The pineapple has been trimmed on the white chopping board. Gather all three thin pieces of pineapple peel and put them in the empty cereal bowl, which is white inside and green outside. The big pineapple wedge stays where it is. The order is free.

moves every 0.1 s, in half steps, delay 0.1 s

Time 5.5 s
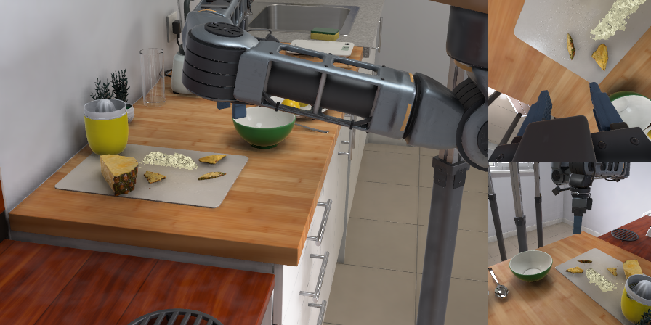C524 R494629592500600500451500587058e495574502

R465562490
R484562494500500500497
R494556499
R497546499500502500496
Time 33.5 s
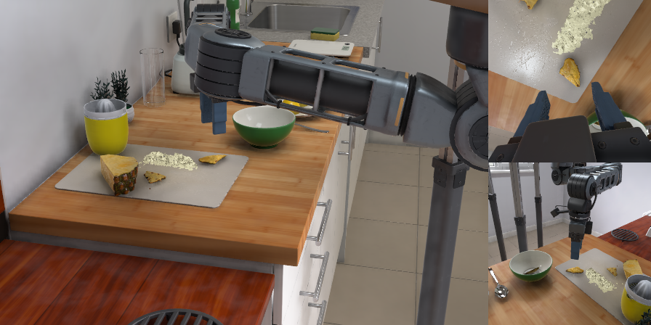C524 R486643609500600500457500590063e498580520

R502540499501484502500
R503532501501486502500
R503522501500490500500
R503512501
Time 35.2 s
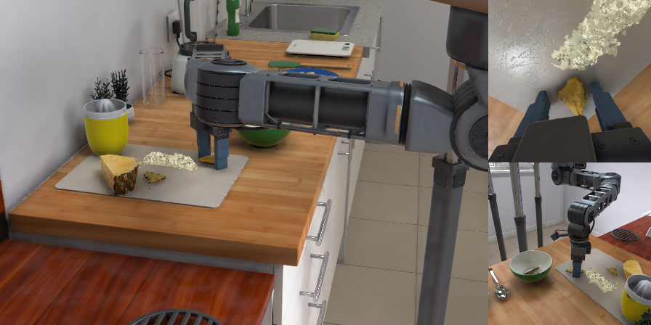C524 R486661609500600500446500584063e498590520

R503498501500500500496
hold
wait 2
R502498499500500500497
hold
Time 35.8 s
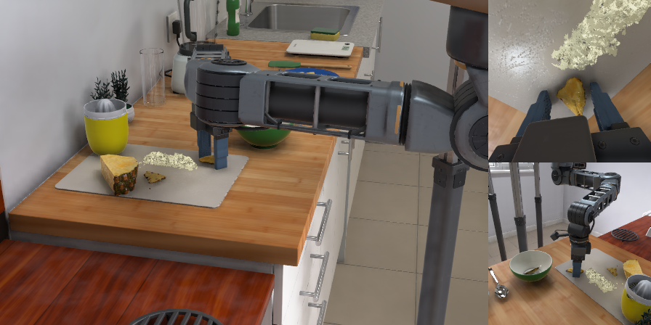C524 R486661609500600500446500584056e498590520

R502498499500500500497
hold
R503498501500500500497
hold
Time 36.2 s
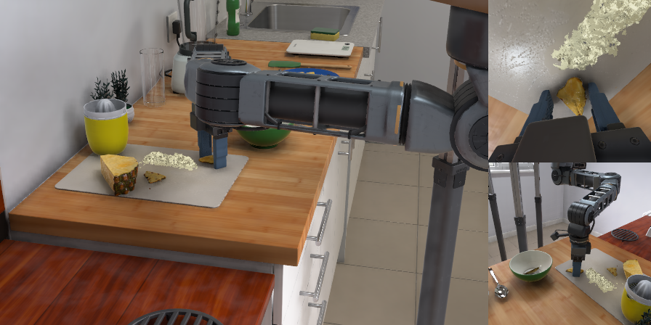C524 R486661609500600500446500584050e498590520

R503498501500500500497
hold
R502498499500500500497
hold
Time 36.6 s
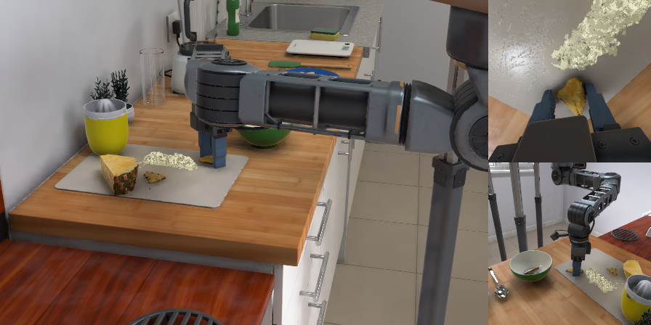C524 R486661609500600500446500584044e498590520

R502498499500500500497
hold
R503498501500500500497
hold
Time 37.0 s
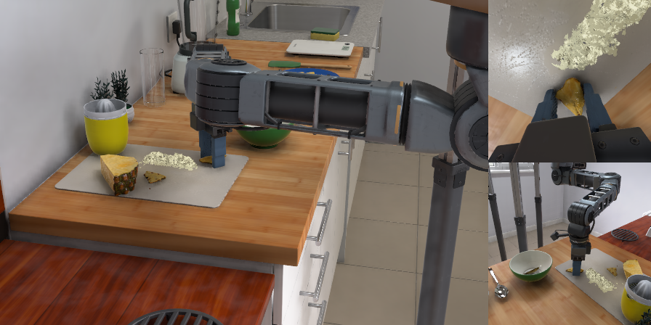C524 R486661609500600500446500584040e498590520

hold
R503498498
R503498498500500500497
R503498498500500500496
R503498501500500500508
hold
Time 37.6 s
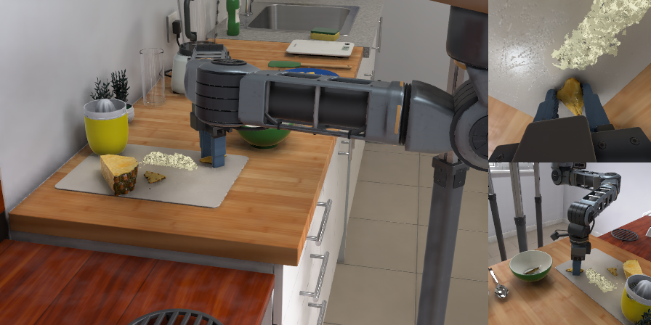C524 R486661609500600500446500584038e498590520

hold
R502498499500500500508
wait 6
R503494501
R503488501
R504478499
R503468498
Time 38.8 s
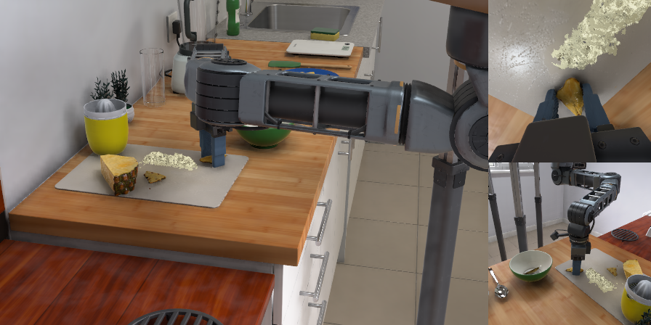C524 R486660609500600500446500584038e498589520

R503460498
R504456499
R503448501
R503440501
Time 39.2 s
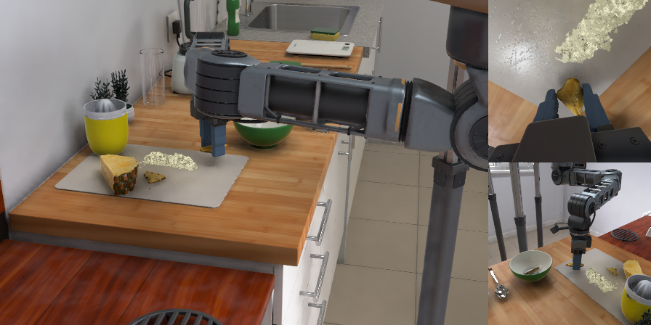C524 R486652609500600500446500584038e498584520

R506436506
R514436514
R526440528
R538450539
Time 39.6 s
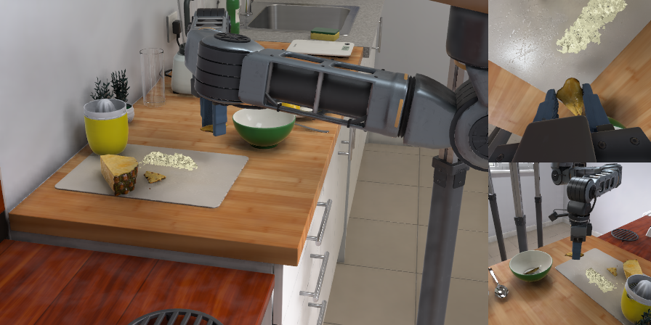C524 R488639611500600500446500584038e499577523

R548462547
R552470549
R554480553
R555488554
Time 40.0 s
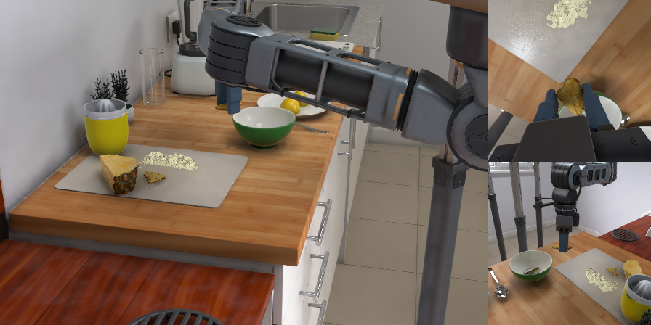C524 R497632621500600500446500584038e504574533

R557492556
R557496556
R552506552501500502500
R548520547
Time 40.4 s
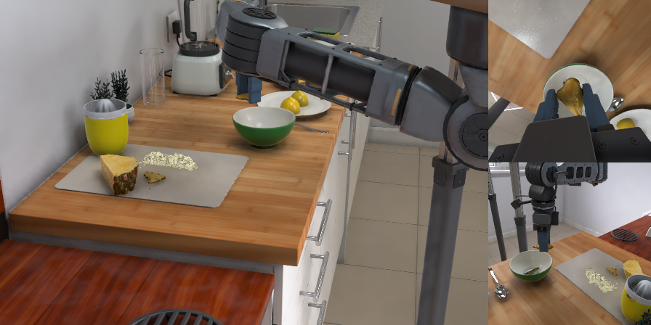C524 R509632633500600500446500584038e511575545

R532538529
R516552513
R504556502
R504556502
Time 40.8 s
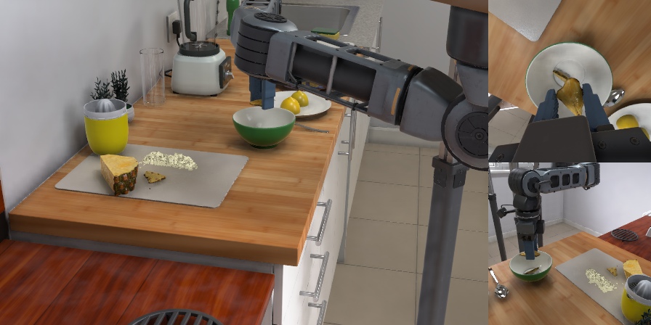C524 R514641639500600500446500584038e513581549

R502548499
R503542498
R503530498
R503526498
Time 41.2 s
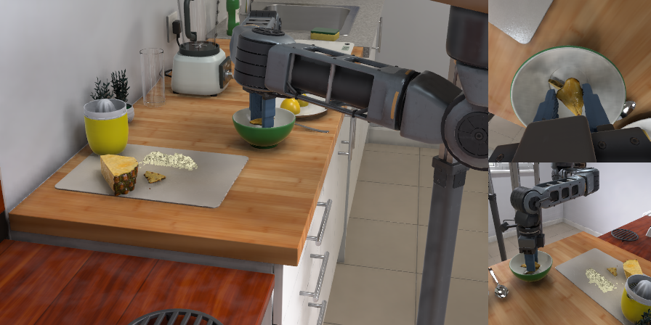C524 R514652639500600500446500584038e513586549

R501518497
R501510497
hold
hold
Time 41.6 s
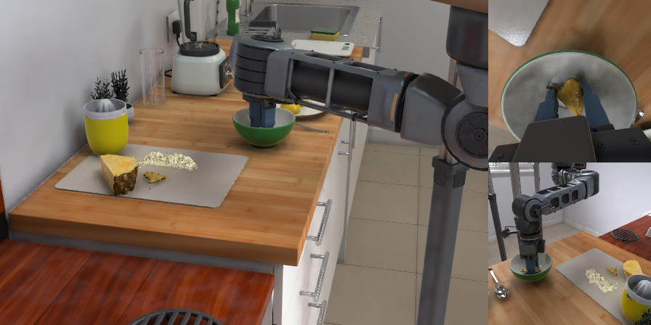C524 R514656638500600500446500584038e513588549

hold
R503496501500500500515
R503496501500500500514
hold
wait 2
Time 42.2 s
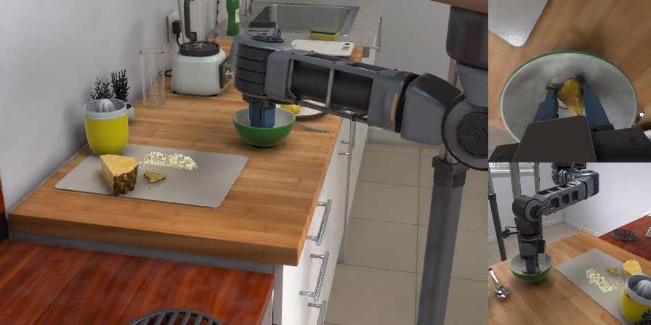C524 R514656639500600500446500584043e513588549

hold
hold
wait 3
R503490498
R504484499
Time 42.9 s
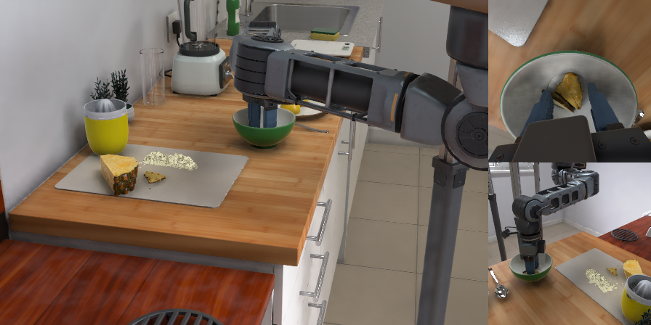C524 R514656639500600500446500584052e513587549

R503474501
R503464501
R502452499
R502444499
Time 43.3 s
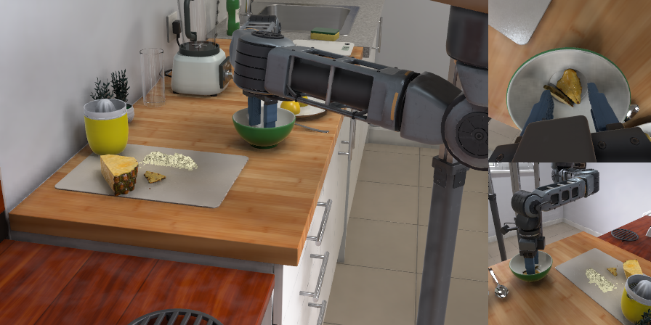C524 R514650639500600500446500584052e513584549

R502434499
R499428496
R486432483
R468444466
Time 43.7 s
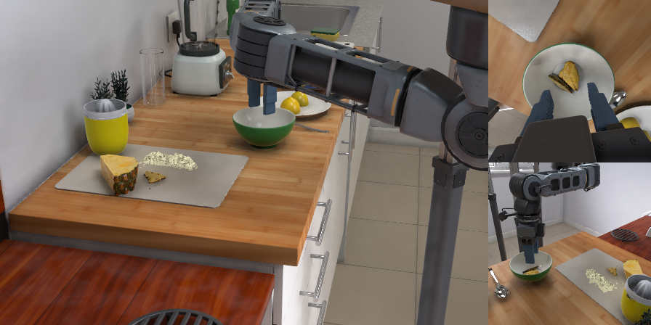C524 R513637638500600500446500584052e513576547

R449462452
R438480443500500500505
R432492437
R427494433500500500510
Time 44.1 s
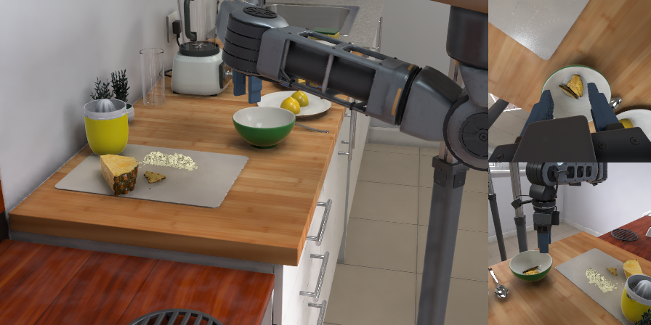C524 R501631627500600500446500584052e506574536

R425496435
R423498436498500501507
R425502435
R428504435500500500505
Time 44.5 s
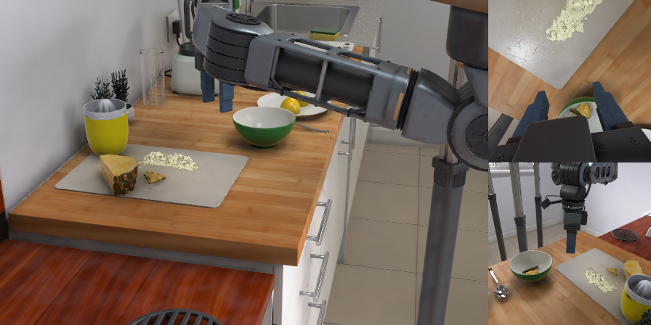C524 R484631613500600500446500584068e500574524

R429506437
R433506439
R435512442
R438520443
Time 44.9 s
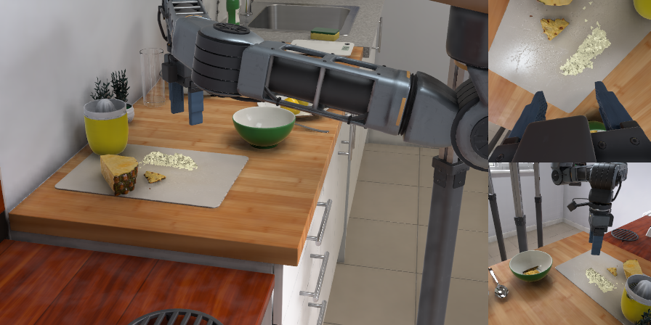C524 R469633600500600500446500584073e497576513

R446528452
R453532459498500501503
R470540472
R486544486
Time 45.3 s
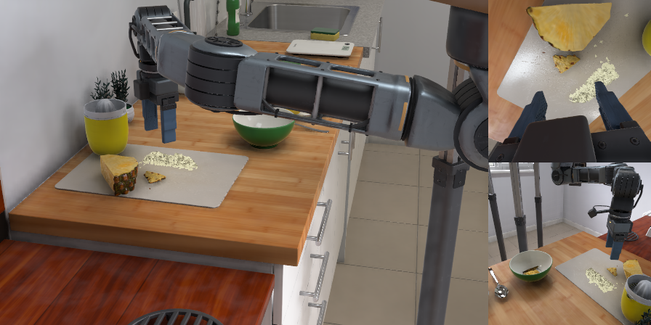C524 R457640590500600500446500584073e495580508

R494542492
R499536496
R501524497
R502512499
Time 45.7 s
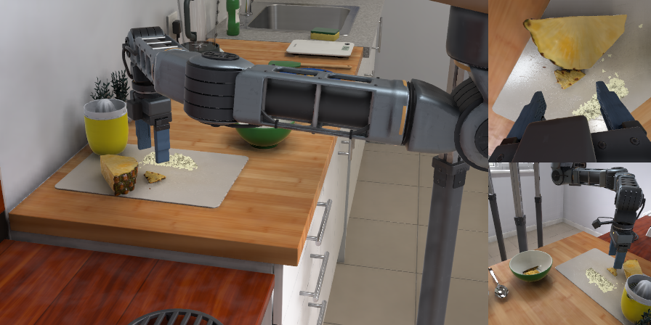C524 R456648589500600499446500584076e495584508

hold
hold
hold
R502506499
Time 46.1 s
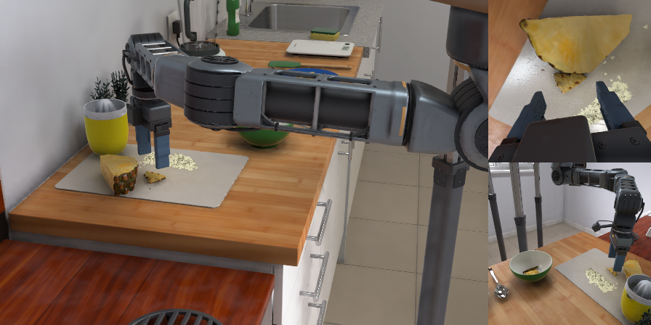C524 R455650588500600499446500584076e494585508

R502518499
R503532501
R501538502
R501534502
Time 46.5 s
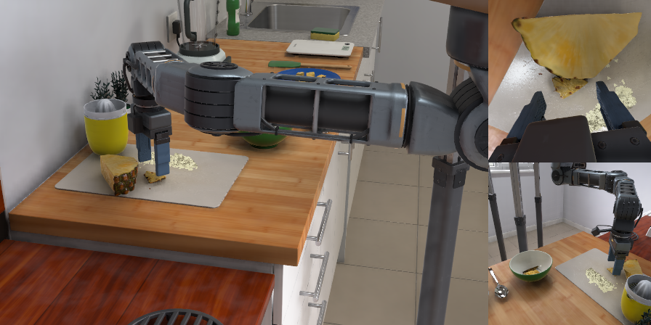C524 R455657589500600499446500584076e494589508

R502524499
R502510499
hold
hold
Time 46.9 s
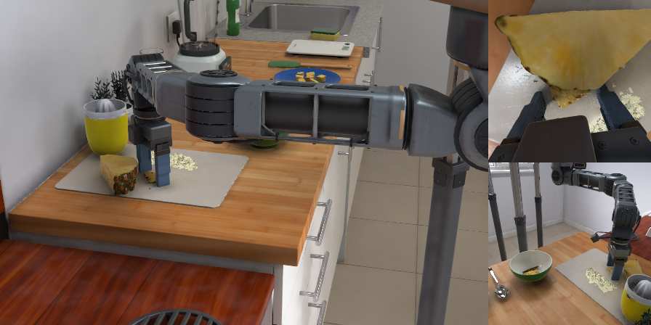C524 R455661589500600500446500584076e494591509

R502496499500500500497
hold
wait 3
R503496501500500500497
hold
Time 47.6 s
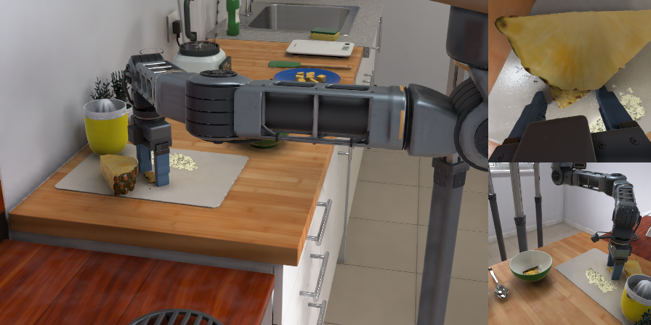C524 R455661589500600499446500584070e495591509

R503496501501500502497
hold
R503496498500500500497
hold
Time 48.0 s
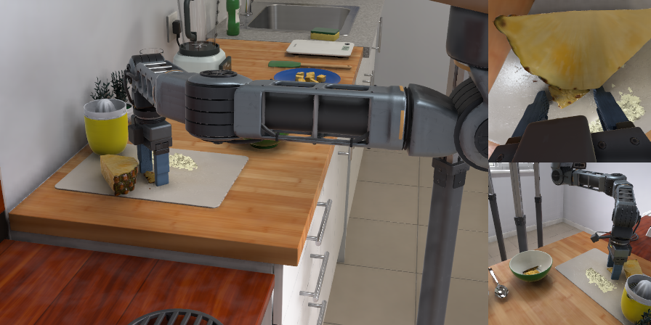C524 R455661589499600500446500584064e494591508

R502496499500500500497
hold
R503496501500500500497
hold
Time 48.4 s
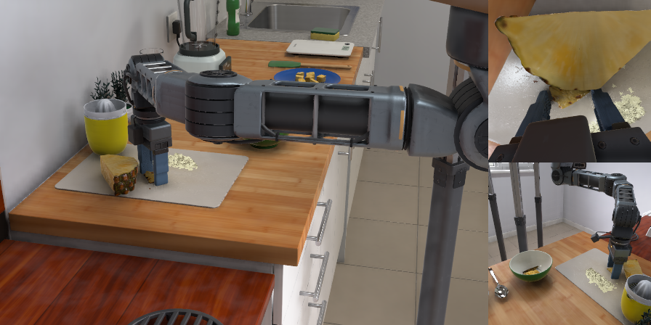C524 R455661589500600500446500584058e494591508

R503496501500500500497
hold
R502496499500500500497
hold
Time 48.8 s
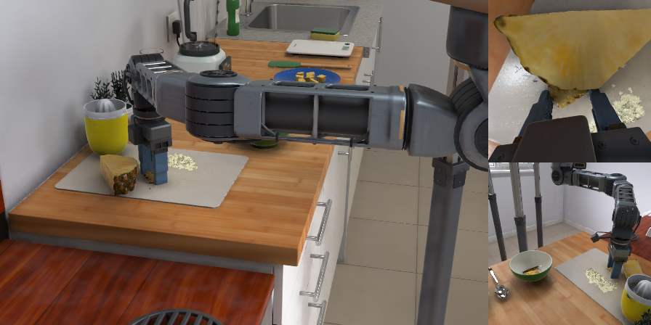C524 R455661589500600500446500584054e494591509

hold
R504496499500500500497
hold
R502496499
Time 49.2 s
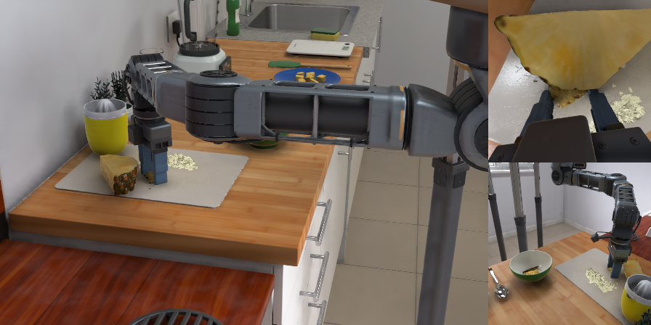C524 R455661589500600500446500584052e494591509

hold
hold
R504490499
R504482499
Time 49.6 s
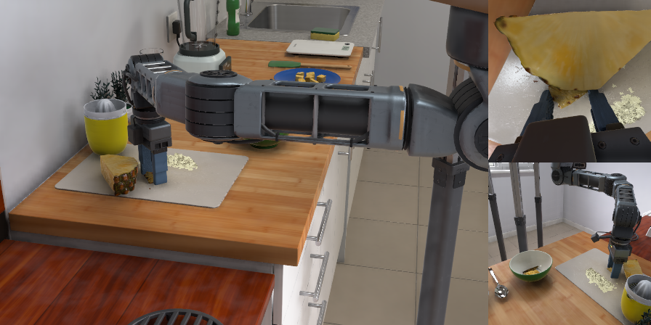C524 R455661589500600500446500584052e494591508

R503474501
R504470502
R504472502
R504478499
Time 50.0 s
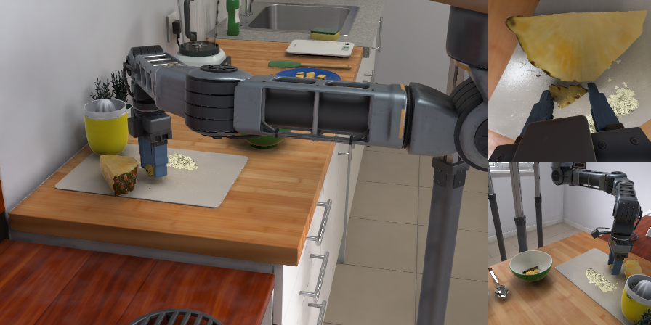C524 R455656589500600500446500584052e494589508

hold
R504494499
hold
hold
R503492501
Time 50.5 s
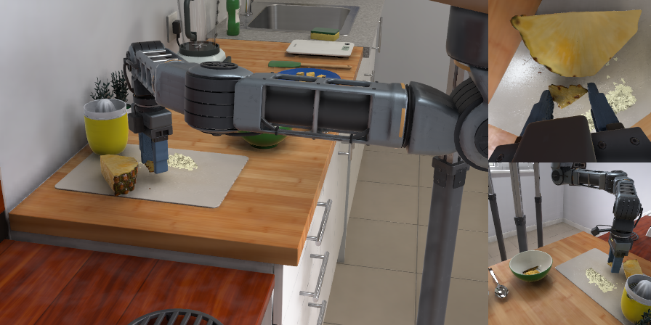C524 R456655589500600500446500584052e494587508

R505486504
R509480506
R513474508
R517464511
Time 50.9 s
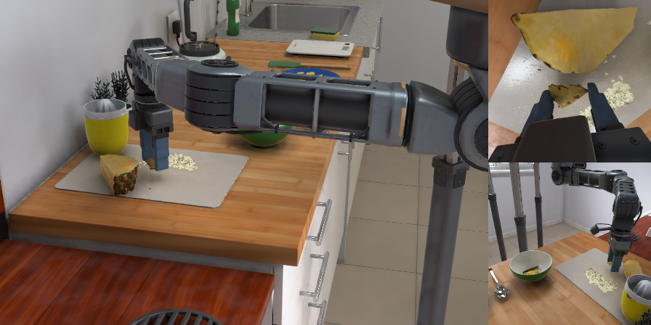C524 R457652590500600500446500584052e495586509

R520458516
R528458520
R535460524
R543462532
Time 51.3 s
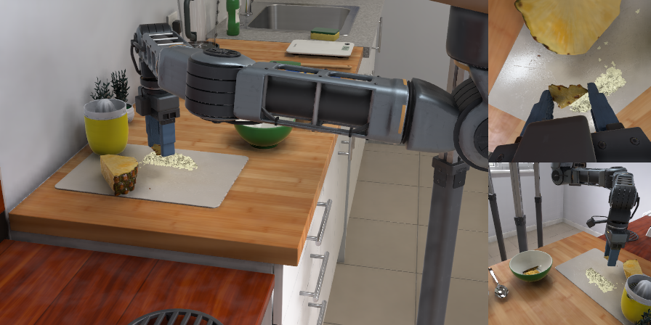C524 R461644594500600500446500584052e495581511

R550466539
R555468543
R560470547
R562474550
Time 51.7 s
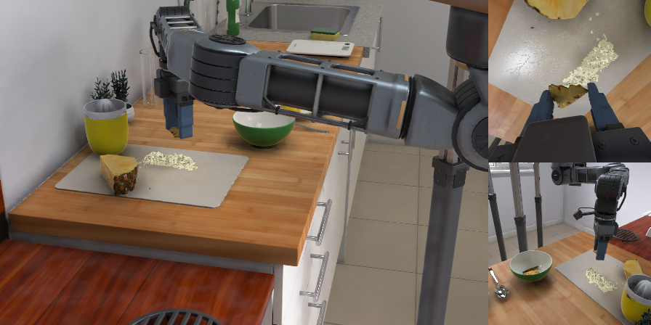C524 R470639601500600500446500584052e497578515

R565478551
R568480551
R569478553
R568478556
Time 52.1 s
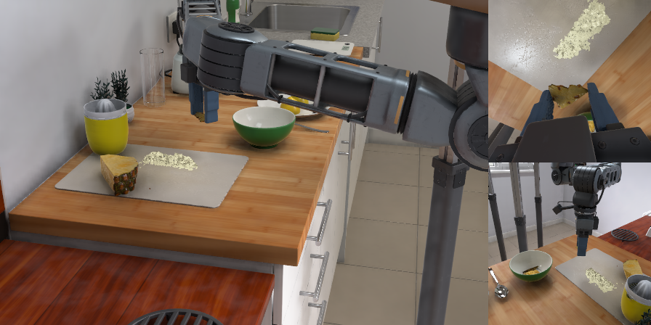C524 R485634613500600500446500584052e501575526

R567480554
R572484553
R572486553
R572488553
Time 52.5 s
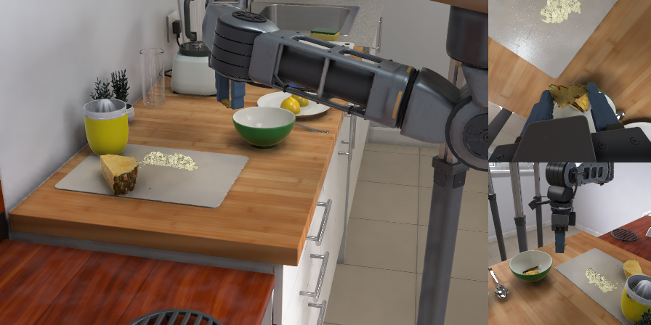C524 R497631624500600499446500584052e505574534

R568492551
R562502550
R553516544
R537538526
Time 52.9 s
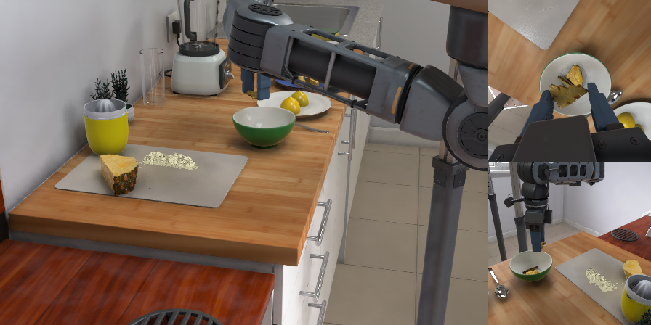C524 R513631636500600499446501584052e513574548

R517556508
R506560498
R506554501
R503546501
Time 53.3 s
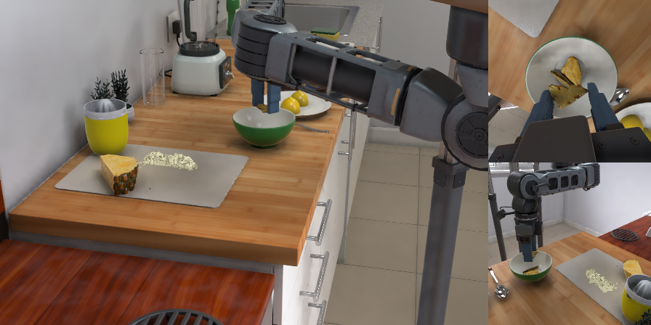C524 R516643638500600500446501584052e513581549

R503542501
R502534499
R502528499
R503518498
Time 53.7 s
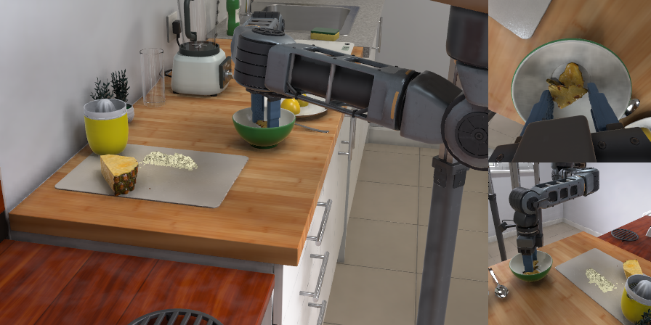C524 R516652639500600500446500584052e513586549

R503510498
R502502499501500502500
hold
hold
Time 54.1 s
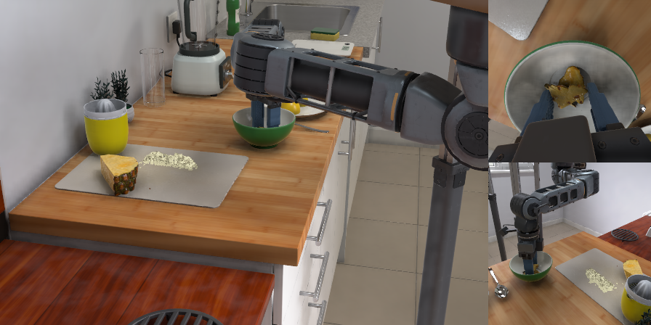C524 R516655638500600500446500584052e513587549

R503494501500500500515
hold
hold
hold
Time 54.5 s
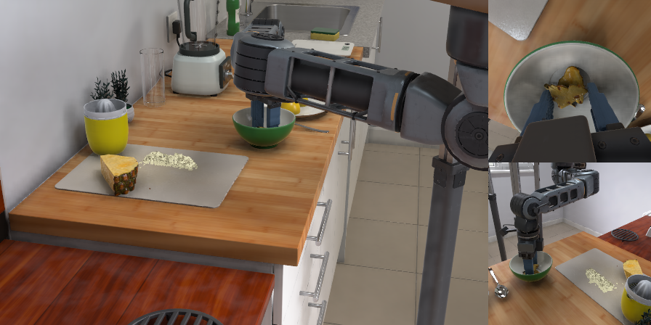C524 R516654639500600500446500584052e513586549

hold
hold
hold
hold
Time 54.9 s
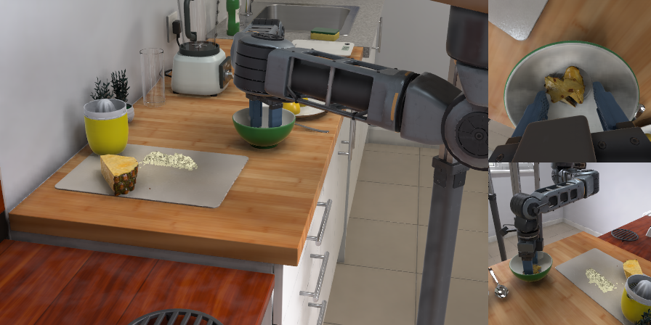C524 R516654639500600500446500584067e513586549

hold
hold
hold
R503488498
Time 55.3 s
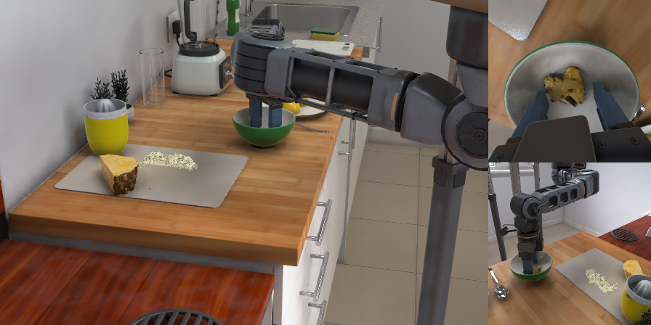C524 R516654639500600500446500584067e513586549

R502478499
R502460499
R502444499
R503428498
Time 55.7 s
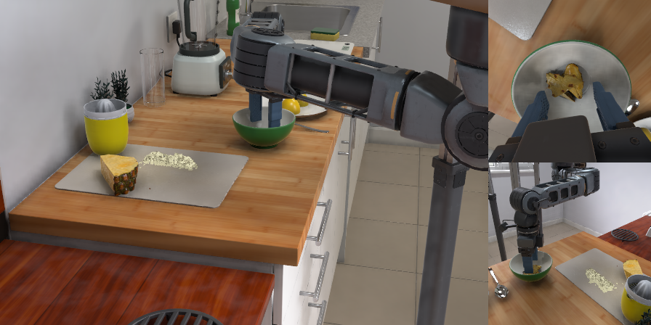C524 R515647638500600500446500584067e513583549

R505420497500500500503
R510412493
R516406492500500500512
R527410479
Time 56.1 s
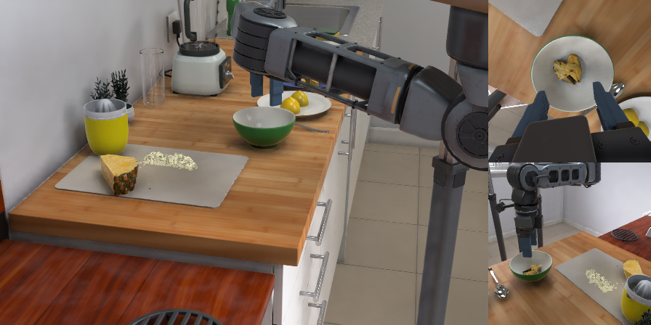C524 R517629637500600500446500584067e513573547

R540416466498500501520
R548432456
R551448454500500500511
R548458456
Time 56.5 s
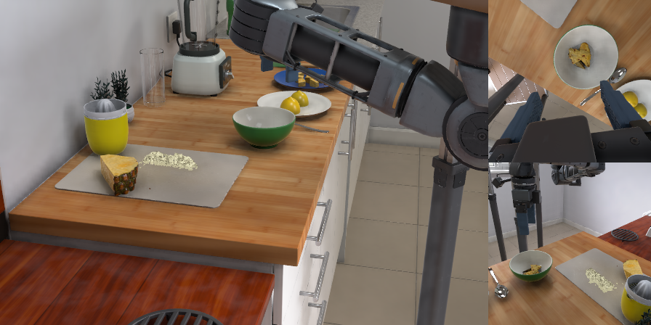C524 R524616630499600500446499584091e512565543

R541466463
R531474475
R521484484
R512490492
